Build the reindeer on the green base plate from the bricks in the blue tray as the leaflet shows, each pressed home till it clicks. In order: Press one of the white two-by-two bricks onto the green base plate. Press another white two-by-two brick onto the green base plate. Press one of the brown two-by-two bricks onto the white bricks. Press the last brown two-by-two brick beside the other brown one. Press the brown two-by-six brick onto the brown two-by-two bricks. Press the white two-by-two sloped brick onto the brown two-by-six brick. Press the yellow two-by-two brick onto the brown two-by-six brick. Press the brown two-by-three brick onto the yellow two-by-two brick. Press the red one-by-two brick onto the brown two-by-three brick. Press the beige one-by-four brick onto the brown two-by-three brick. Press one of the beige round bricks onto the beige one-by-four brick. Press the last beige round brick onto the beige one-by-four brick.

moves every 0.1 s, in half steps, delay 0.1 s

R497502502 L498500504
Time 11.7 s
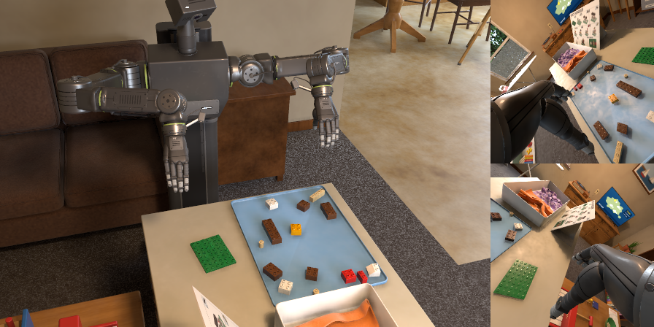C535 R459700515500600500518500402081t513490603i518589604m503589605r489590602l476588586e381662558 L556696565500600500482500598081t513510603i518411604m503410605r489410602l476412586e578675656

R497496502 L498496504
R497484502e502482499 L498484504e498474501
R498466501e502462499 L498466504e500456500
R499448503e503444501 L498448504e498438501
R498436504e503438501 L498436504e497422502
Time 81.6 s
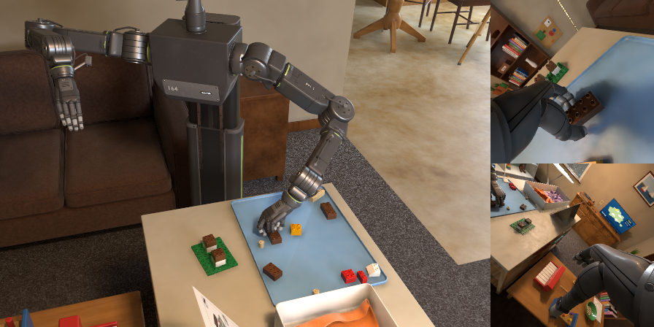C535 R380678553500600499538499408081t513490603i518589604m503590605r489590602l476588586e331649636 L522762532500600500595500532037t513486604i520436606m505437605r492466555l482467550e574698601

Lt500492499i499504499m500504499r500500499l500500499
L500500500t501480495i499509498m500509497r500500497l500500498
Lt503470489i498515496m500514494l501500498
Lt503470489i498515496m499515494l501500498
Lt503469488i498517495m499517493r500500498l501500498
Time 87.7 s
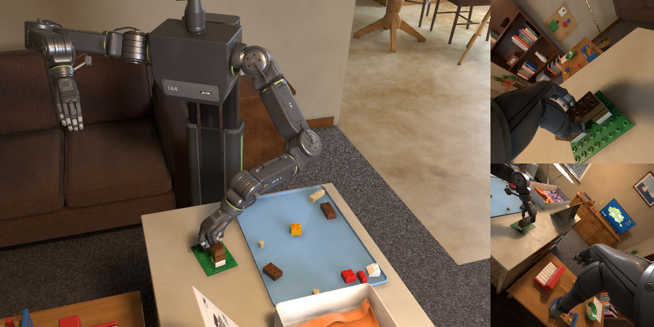C535 R380678553500600499538499408081t513490603i518589604m503590605r489590602l476588586e331649636 L478751507500600501589500545026t513480604i519441605m505442605r492466551l483468546e546713573

L502520499
L502524499
L502528499
L502528499
hold
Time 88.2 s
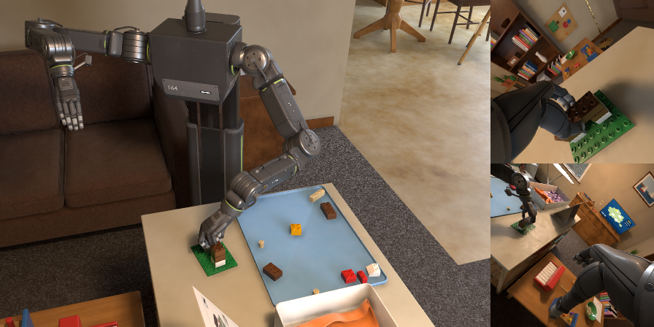C535 R380677553500600499538499408081t513490603i518589604m503590605r489590602l476588586e331649636 L478752507499600501589500545025t513481604i519442605m505443604r492466551l483468546e545713573

L503514501
L503510501
L503508501
hold
hold
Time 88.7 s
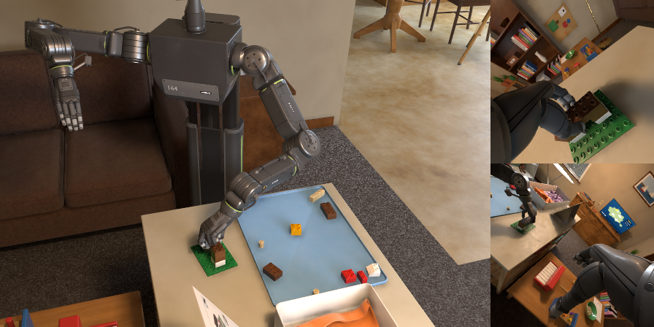C535 R380678553500600499538499408081t513490603i518589604m503590605r489590602l476588586e331649636 L478752507500600501589500545025t513481604i519443605m505443604r492466551l483468546e545713573

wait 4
L501506502t501483496i499508498m500508498l499500500
L500504500t499500500i500501500m500501500l500500501
L498502501t500501500i500499500m500499500l501500500
L501498502t500501500i500498500m500498500l501500500
L499478503t500501500i500497500m500498500
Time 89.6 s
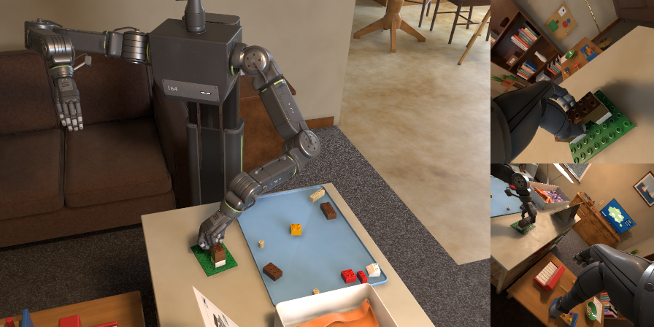C535 R380678553500600499538499408081t513490603i518589604m503590605r489590602l476588586e331649636 L478752507500600501589500545030t513484605i519442605m505442604r492466551l483468546e545713573

L504456502499500498500t500501500i500497500m500497500
L524434502498494497500t500507499i500492500m500492500r500500502l500500501
L553430498495484496500i500492500m500491500r500500503l500500502
L593446495492472495500t500505500m500494501r500500503e560470525
L624468492490464492500i501497500e573468542
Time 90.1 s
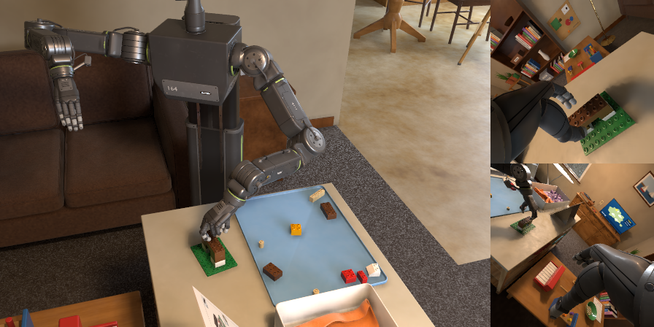C535 R380678553500600499538499408081t513490603i518589604m503590605r489590602l476588586e331649636 L482742506501600500587499550045t513490604i519433605m505433605r492466553l483468547e548710573

L640488492489460490500m500499500r500500502l500500501e575466553
L645500491490458487500m500499500l500500501
L644510490490458487500
L643516488490456487500l500500501
L643518488490456487500
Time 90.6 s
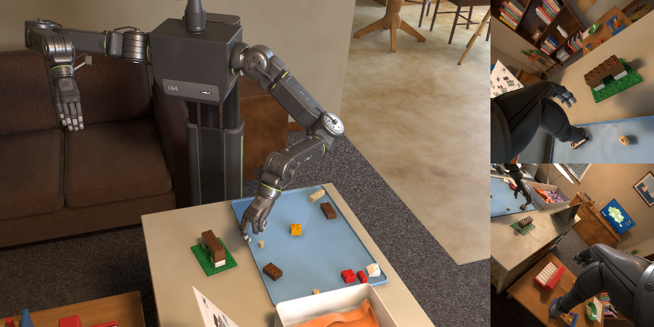C535 R380677553500600499538499408081t513490603i518589604m503590605r489590602l476588586e331648636 L511740504509599494569498573048t513491604i520431605m505431605r492466555l482468549e563703583

L642518486492456486500t500499500l500499501
L642518486492456484500
L642518483492454484500
L642518483492452484500
L643518481493452485500
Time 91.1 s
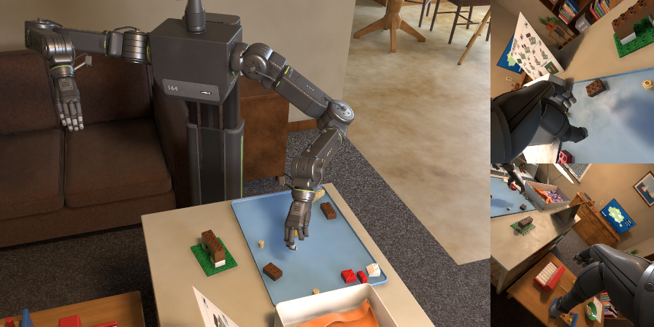C535 R380677553500600499538499408081t513490603i518589604m503590605r489590602l476588586e331648636 L541743500521598493542498591047t513490604i520431605m505431605r492466555l482467550e572697592

L644520482495452484500
L645522484495452484500
L643524488495454484500
L641526489495456484500
L636526489496460486500
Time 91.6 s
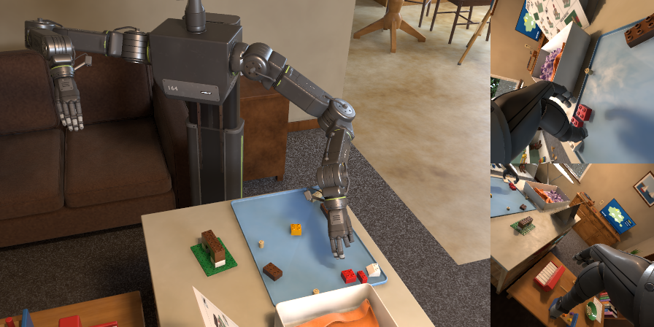C535 R380677553500600499538499408081t513490603i518589604m503590605r489590602l476588586e331648636 L571747497532595498510499599047t513490604i520431605m505431605r492466555l482467550e573696594

L629528489497464488500
L602532491499472491500
L572536496500482493500
L539532499500490496500
L522524501500494496500
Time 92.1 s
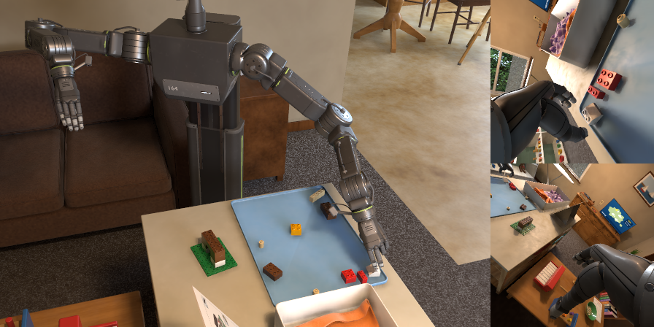C535 R380677553500600499538499408081t513490603i518589604m503590605r489590602l476588586e331648636 L593752494537593505489499599047t513490604i520431605m505431605r492466555l482467550e570698589

hold
hold
hold
L498502501
hold
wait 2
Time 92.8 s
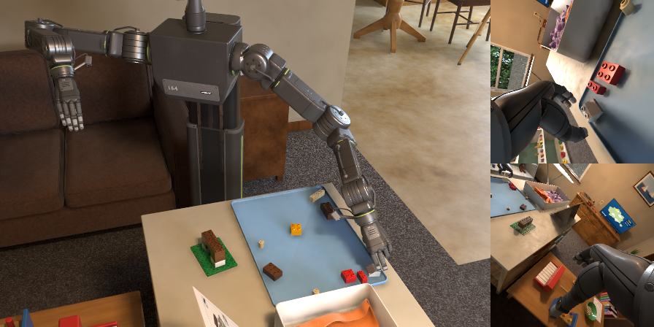C535 R380677553500600499538499408081t513490603i518589604m503590605r489590602l476588586e331648636 L595755494539592505487500599047t513490604i520431605m505431605r492466555l482467550e569700588

hold
hold
L497500502
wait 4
L496516498500502500500t500497500i500502500m500501500
L491530494500504500500t500486499i499507500m500506499r499500499l500500499
L491542494t500496500i500502500m500502500r499500500l500500501
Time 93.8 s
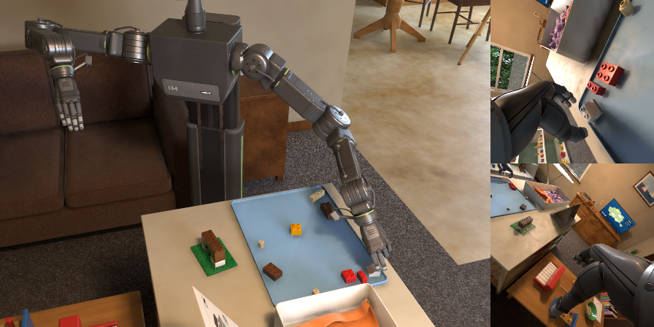C535 R380677553500600499538499408081t513490603i518589604m503590605r489590602l476588586e331648636 L595755494539592505487500599046t513490604i520431605m505431605r492466555l482467550e568700588

L496540498t501486498i499507500m500508499r500500499l500500499
L498532501t500505500i500498500m500499500r500500501l500500501
L501522502i500498500
Lt499509501m500497501
L499506503t500504500
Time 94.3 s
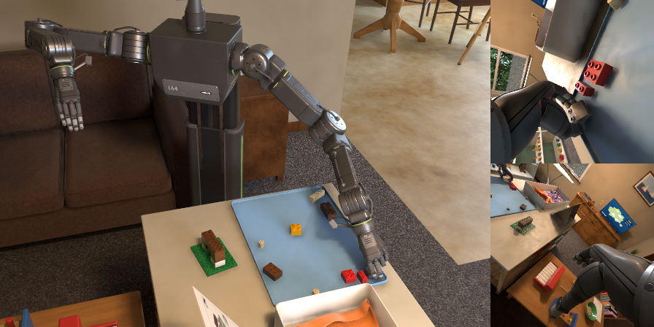C535 R380678553500600499538499408081t513490603i518589604m503590605r489590602l476588586e331648636 L594762493539592505489500599036t513484604i520435605m506435605r492466556l482467550e565703586

hold
hold
hold
L502502499500502500500t500497500i501502500m500503499
L501500497t500491500i501508500m500509499
Lt500497500i500501500m500502499
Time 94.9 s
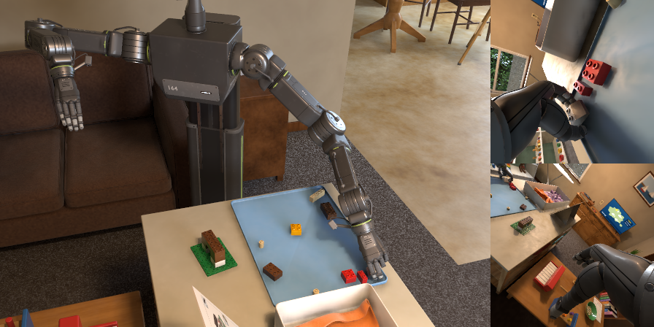C535 R380678553500600499538499408081t513490603i518589604m503590605r489590602l476588586e331648636 L594762493539592504489500599040t513487604i519434605m506434605r491466556l482467550e565703586

Lt501488498i499506499m500505499r500500498l500500498
Lt502477494i499511498m499510497
Lt501482496i499509499m499509498r500500497l501500498
Lt501483495i499509498m500509497l501499498
Lt501481494i499510498m500510497r500500498
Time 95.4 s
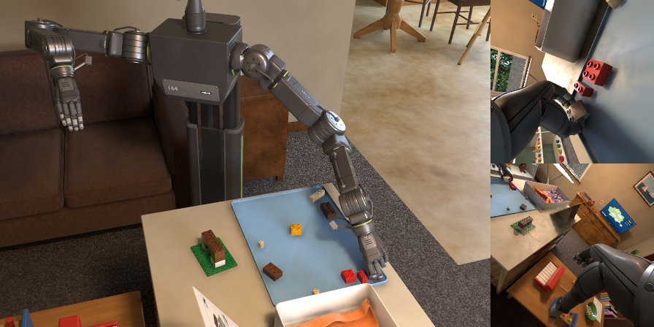C535 R380677553500600499538499408081t513490603i518589604m503590605r489590602l476588586e331648636 L594762493539592504489500599027t513479604i519439605m505440605r492466553l482467548e565703586

Lt501479493i499512497m500512496r500500498l500500498
Lt501478493i499512497r500500498l500500498
Ll501502499
hold
hold
Lt502478492
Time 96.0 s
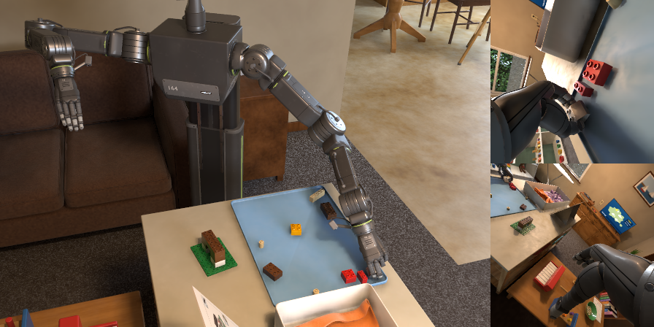C535 R380677553500600499538499408081t513490603i518589604m503590605r489590602l476588586e331648636 L594762493539592504489500599026t513479604i519440605m506440604r492466551l483468546e565703586

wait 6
R499498503 L501498502
R499488503e500486496 L501488502e500486500
R499472503e500470496 L501470502e500470500
R499454503e500452496 L498452501e500452500
R499440503e500442496 L498438501e503442501
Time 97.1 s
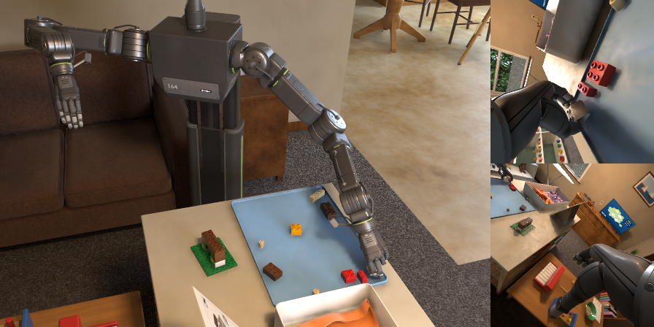C535 R380674553500600499538499408081t513490603i518589604m503590605r489590602l476588586e331647636 L594759493539592504489500599026t513479604i519440605m506440604r492466551l483468546e565701586

R499436503e501438495 L499434503e505438501
R499436503e501438495 L499436503e505438501
R499442503e501440497 L499442503e503442501
R499448503e501444497 L498446501e502444499
R499452503e501446497 L501450502e499446498
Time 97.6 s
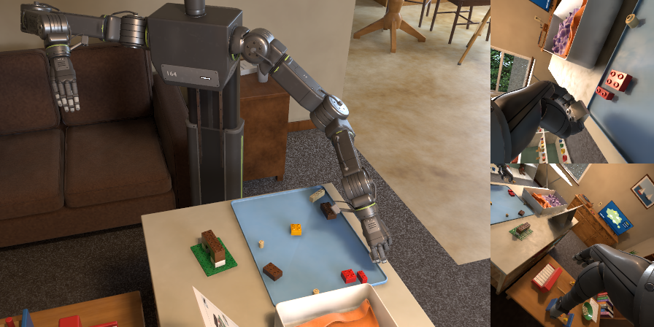C535 R380661553500600499538499408081t513490603i518589604m503590605r489590602l476588586e331635636 L594746493539592504489500599026t513479604i519440605m506440604r492466551l483468546e566690586

R499450503e501444497 L501448502e502444499
R499448503e501444497 L501446502e502444499
R499450503e501446497 L498448501e500446500
R499456503e501448497 L498456501e496450498
R498470504e500456500 L499468503e495458496
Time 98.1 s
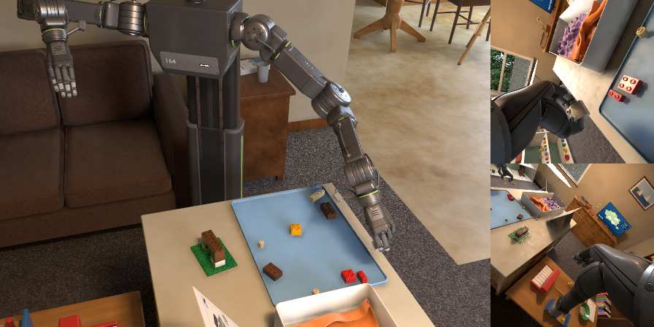C535 R380651553500600499538499408081t513490603i518589604m503590605r489590602l476588586e331624636 L594735493539592504489500599026t513479604i519440605m506440604r492466551l483468546e566678586

hold
L499494503
R499500503500498500500
hold
hold
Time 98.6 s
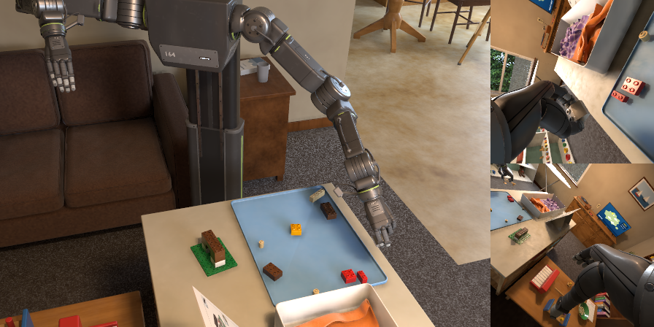C535 R380648553500600499539499408081t513490603i518589604m503590605r489590602l476588586e331619636 L594733493539592504489500599026t513479604i519440605m506440604r492466551l483468546e565673586

R501500502500500500500
L499500503
L495500508500506500500
L489498516500514500500
L480496529500526500500
L472494538500534500500
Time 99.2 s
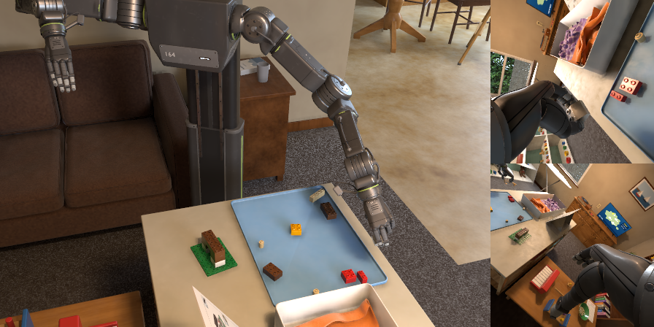C535 R380648552500600500539500408081t513490603i518589604m503590605r489590602l476588586e331619636 L593732494539592503494500600026t513479604i519440605m506440604r492466551l483468546e566673587

R499500505 L474496535500528500500
L483498522500518500500
hold
hold
hold
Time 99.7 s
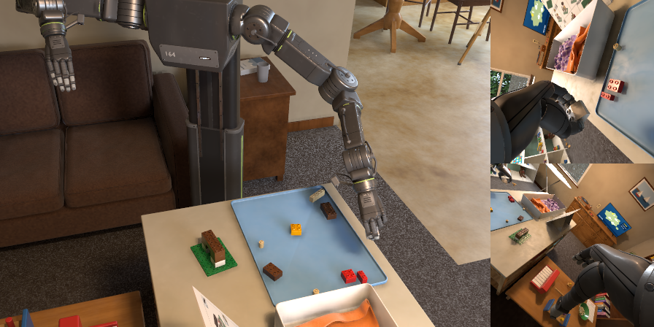C535 R380647553500600500539500408081t513490603i518589604m503590605r489590602l476588586e331619636 L589732498539592497509500600026t513479604i519440605m506440604r492466551l483468546e571670594

hold
Le497504502
Le484526505
Le469548507
Le456562508
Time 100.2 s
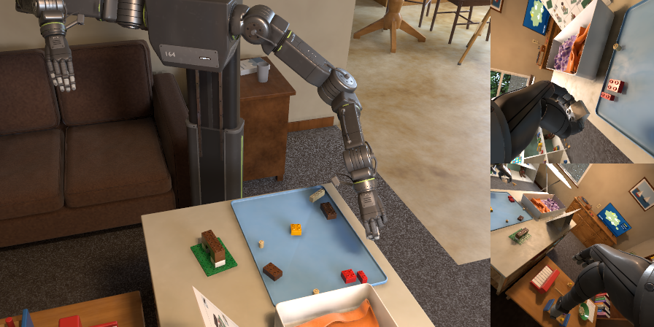C535 R380647553500600500539500408081t513490603i518589604m503590605r489590602l476588586e331619636 L589732498539592497509500600026t513479604i519440605m506440604r492466551l483468546e570671594

Le448564504
Le456550501
hold
hold
hold
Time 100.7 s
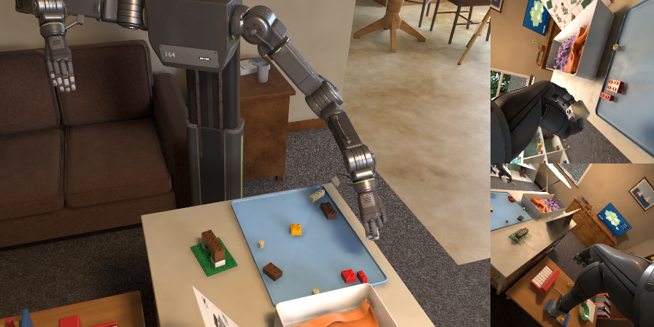C535 R380648553500600500539500408081t513490603i518589604m503590605r489590602l476588586e331619636 L589732498539592497509500600026t513479604i519440605m506440604r492466551l483468546e562682595

hold
L485500518500514500500
L471500537500530500500
L460502550500544500500
L459504556498548501500
L458506554499550503500
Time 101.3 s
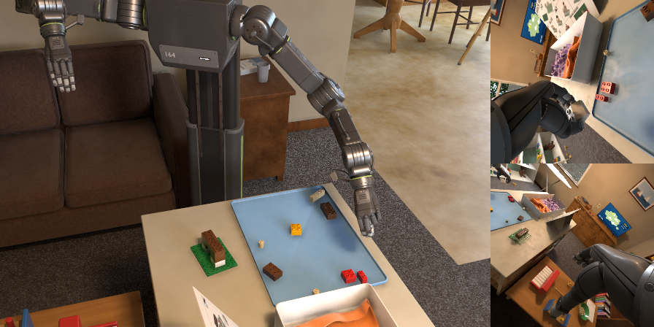C535 R380648553500600500539500408081t513490603i518589604m503590605r489590602l476588586e331619636 L586732502539592492522500598026t513479604i519440605m506440604r492466551l483468546e565681601

L458510554501548502500
L460512553501548502500
L460516553501548502500
L460518553501550502500
L460520553500550500500
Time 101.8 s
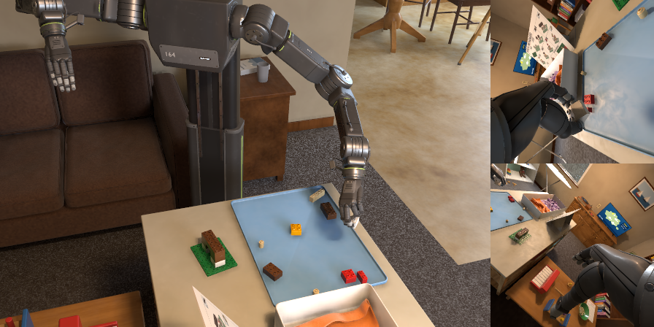C535 R380648553500600500539500408081t513490603i518589604m503590605r489590602l476588586e331619636 L577733513533592479553500585026t513479604i519440605m506440604r492466551l483468546e571675612

L460522553500550500500
L461522555501550502500
L460520553501550502500
L460516553499550503500
L460516550499550503500
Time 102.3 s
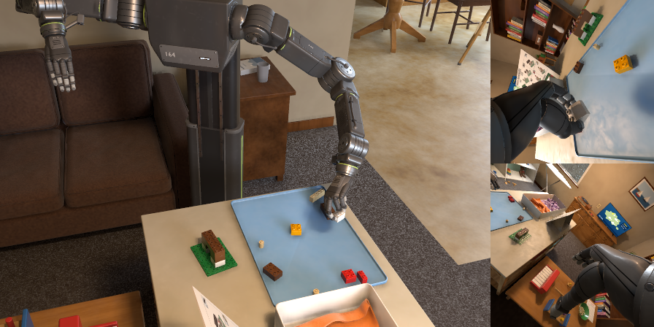C535 R380647553500600500539500408081t513490603i518589604m503590605r489590602l476588586e331619636 L569737523524592469579499561026t513479604i519440605m506440604r492466551l483468546e573672618

L460518550501548502500
L462518549500548500500
L462518549500548500500
L464516548501550502500
L464516548501550502500
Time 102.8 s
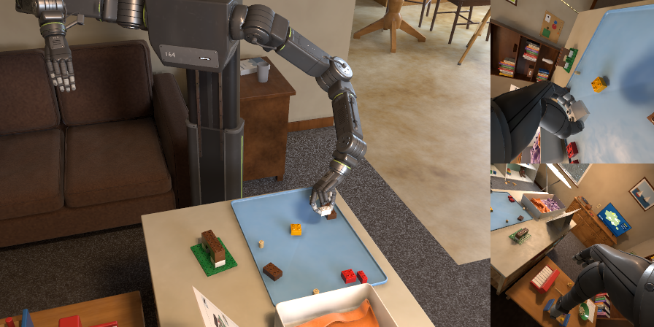C535 R380647553500600500539500408081t513490603i518589604m503590605r489590602l476588586e331619636 L560740533512592462595500530026t513479604i519440605m506440604r492466551l483468546e572673622

L464516545501550502500
L464518545500548500500
L464518545500548500500
L463516546502548499500
L460516550503548501500
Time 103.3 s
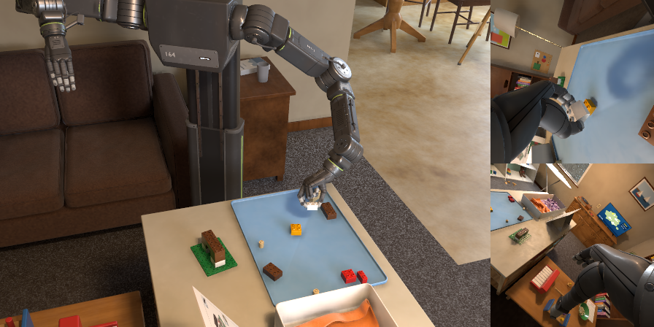C535 R380647553500600500539500408081t513490603i518589604m503590605r489590602l476588586e331619636 L552744542498592461600500495026t513479604i519440605m506440604r492466551l483468546e572674623

L460516553503548501500
L456518555501548502500
L456520555500548500500
L455524556500548500500
L455528556500548500500
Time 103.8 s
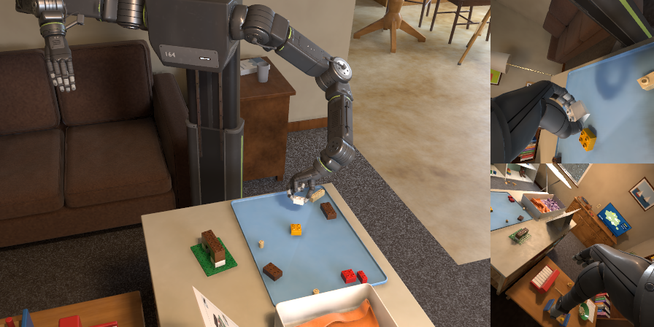C535 R380647553500600500539500408081t513490603i518589604m503590605r489590602l476588586e331619636 L543747553485592464592500462026t513479604i519440605m506440604r492466551l483468546e572673623

L457536552501542502500e500500488
L463544544501536502500e502500480
L476552529501524502500e499502472
L488556515e492512475
L495548508
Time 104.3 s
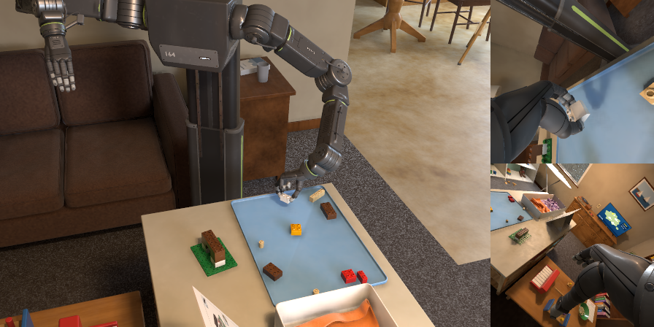C535 R380648553500600500539500408081t513490603i518589604m503590605r489590602l476588586e331619636 L535754563475592470578500437026t513479604i519440605m506440604r492466551l483468546e571674620

L499536505
L500524504
L501514502499500498500
L501510502
hold
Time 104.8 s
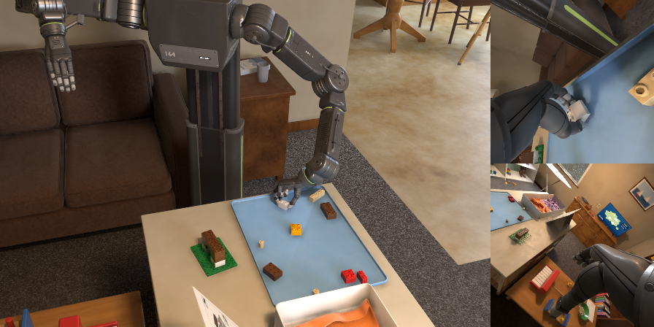C535 R380648553500600500539500408081t513490603i518589604m503590605r489590602l476588586e331619636 L534762564474592471576501435026t513479604i519440605m506440604r492466551l483468546e569677617

R501502502
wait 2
Lt501489497i500506499m500506498
Lt500501500i500501500m500501500
Li500499500m500499500
Lt500501500i500498500m500498500
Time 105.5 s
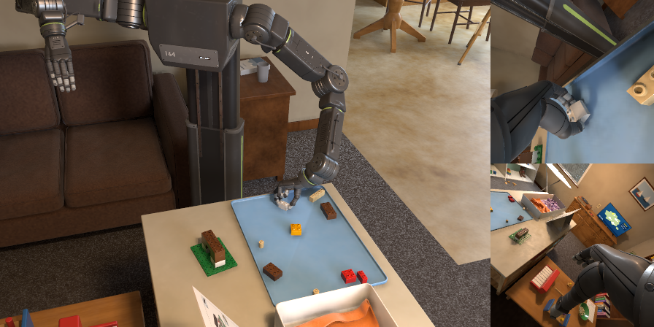C535 R380648553500600500539500408081t513490603i518589604m503590605r489590602l476588586e331619636 L534762564475592470576500435028t513480604i519440605m506440605r492466551l483468546e569677617

Lt500501500i500497500m500497500
Lt500502500i500497500m500497500
Lt500509500i500492500m500492500r500500502l500500501
Li500494500m500494500r500500503
Li500497500l500499503
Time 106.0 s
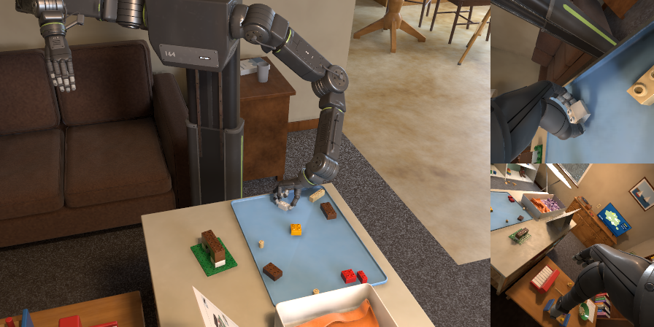C535 R380648553500600500539500408081t513490603i518589604m503590605r489590602l476588586e331619636 L534762564475592470576500435037t513484604i519434605m506435605r492466551l483468546e569677617

Lr500500503
Li501500500l500499502
hold
Ll500500501
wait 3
Le509492495
Le515482486
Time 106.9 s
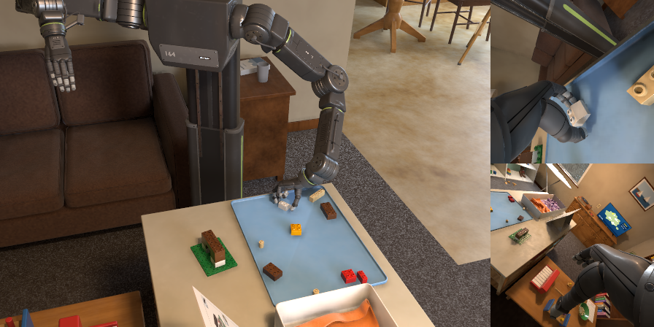C535 R380648553500600500539500408081t513490603i518589604m503590605r489590602l476588586e331619636 L534762564475592470576500435047t513490604i520431605m506431605r492467555l482467550e569677617

Le521474478
L501486502
L501466502498500501500
L502450503499492503500
L501444502500482504500
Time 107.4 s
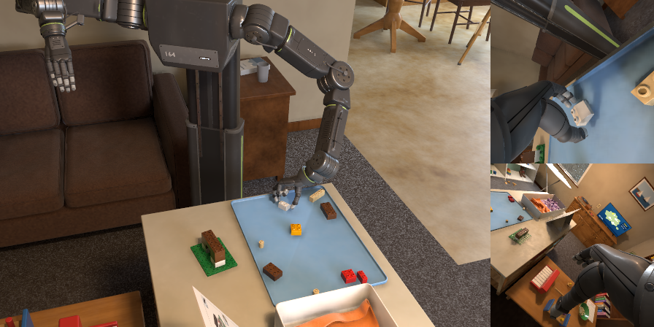C535 R380648553500600500539500408081t513490603i518589604m503590605r489590602l476588586e331619636 L534759564475592470576500436047t513490604i520431605m506431605r492467555l482467550e572673615

L499456503503470505500
L498470501506460506500
L499484503508454505500
L499490503508452505500
L498494504506452506500
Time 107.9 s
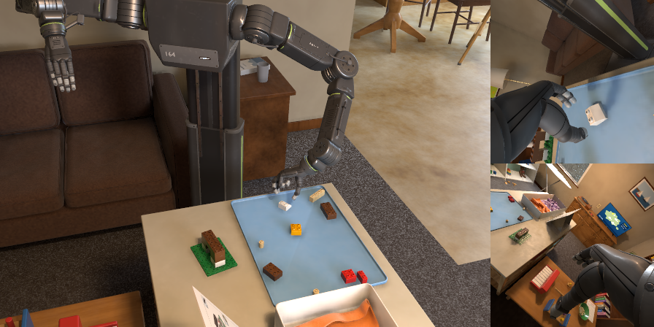C535 R380648553500600500539500408081t513490603i518589604m503590605r489590602l476588586e331619636 L534751564480592467590504456047t513490604i520431605m506431605r492467555l482467550e576667621

L498496504506454506500
L498500504506454506500
L498500501508454505500
L498502501509452506500
L500502500509452506500
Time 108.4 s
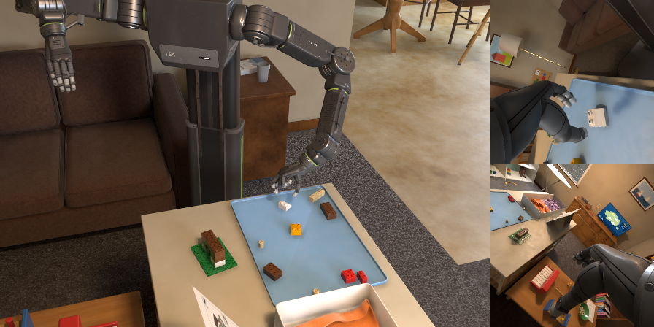C535 R380648553500600500539500408081t513490603i518589604m503590605r489590602l476588586e331619636 L534750564488594467599509488047t513490604i520431605m506431605r492467555l482467550e575667629

L498502501507452507500
L499508503506454506500
L498502501506454506500
L499502503507454507500
L499506503507454507500e496494524
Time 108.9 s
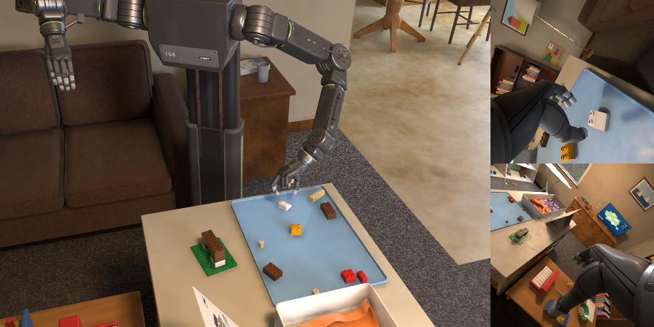C535 R380647553500600500539500408081t513490603i518589604m503590605r489590602l476588586e331618636 L534749564494595469597513523047t513490604i520431605m506431605r492467555l482467550e573666636

L501508502505452509500
L500508500505452509500
L498508501505452509500
L498508501505454509500e511480498
L498508501505454509500e525468475
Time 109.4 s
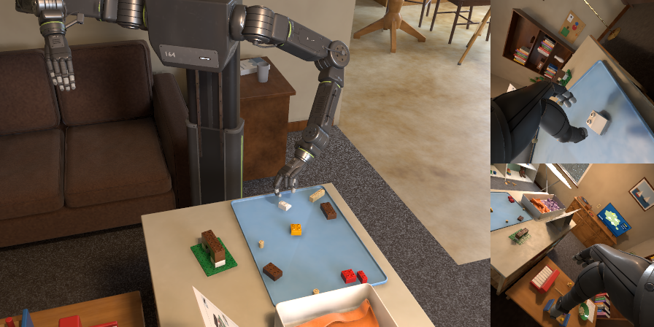C535 R380647553500600500539500408081t513490603i518589604m503590605r489590602l476588586e331619636 L534750564499596473582517554047t513490604i520431605m506431605r492467555l482467550e572665641

L498508501505454509500e540454443
L498508501505454511500e546448422
L501508502505452511500e536460429
L504510502504452510500e520480455
L501508502504452510500e506496480
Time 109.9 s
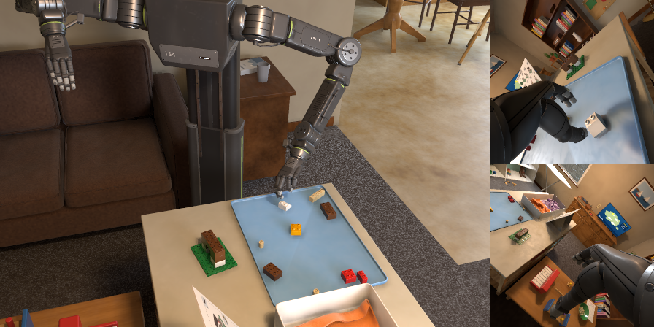C535 R380647553500600500539500408081t513490603i518589604m503590605r489590602l476588586e331618636 L534750564500597476558520579047t513490604i520431605m506431605r492467555l482467550e579657631

L500508504505454509500e498506497
L499506503504454510500e494512506
L499502503504454510500
L501502502504454510500
L501504502504454510500
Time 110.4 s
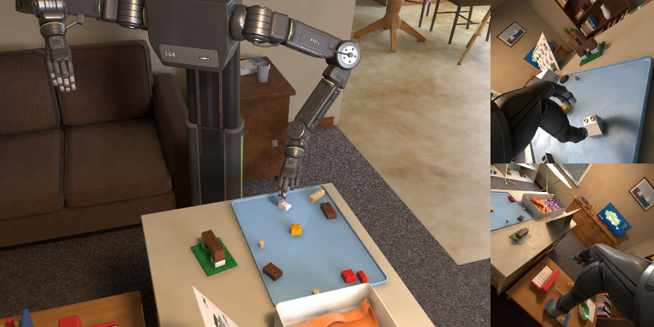C535 R380647553500600499539499408081t513490603i518589604m503590605r489590602l476588586e331619636 L534750564501598479527520594047t513490604i520431605m506431605r492467555l482467550e579658629

L501508502504454510500
L498508501502452511500
L499508503502452511500e475532532
L499508503502452511500e471534534
L501508502502454511500e472534531
